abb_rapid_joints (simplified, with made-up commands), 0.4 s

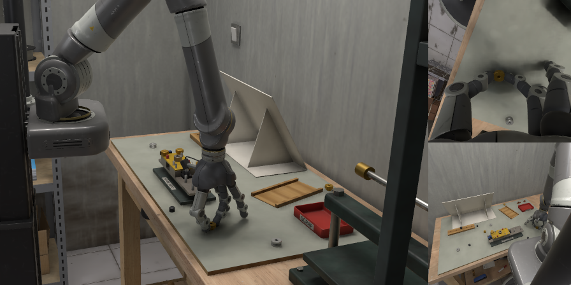R joints 23 36 -6 129 11 19 -83, 411 -189 35, 0 1 -100, 81 58 1, 19, tips 0 -24 175, 30 99 175, 0 19 177, -30 101 174. Torso joints 882. Base. Camera 54 -1498 707, 25 91 -32, 97 -25 3
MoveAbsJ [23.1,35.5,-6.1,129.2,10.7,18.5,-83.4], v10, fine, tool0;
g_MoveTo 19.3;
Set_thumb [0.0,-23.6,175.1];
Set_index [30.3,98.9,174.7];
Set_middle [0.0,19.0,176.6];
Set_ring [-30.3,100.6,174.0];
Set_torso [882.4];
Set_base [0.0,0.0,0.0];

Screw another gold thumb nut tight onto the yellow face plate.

MoveAbsJ [21.8,32.1,-7.5,129.9,8.9,21.8,-83.1], v60, fine, tool0;
g_MoveTo 4.3;
Set_thumb [0.0,-15.7,172.7];
Set_index [30.3,94.8,176.4];
Set_middle [0.0,7.1,172.6];
Set_ring [-30.3,96.0,175.8];
Set_base [0.0,0.1,0.0];
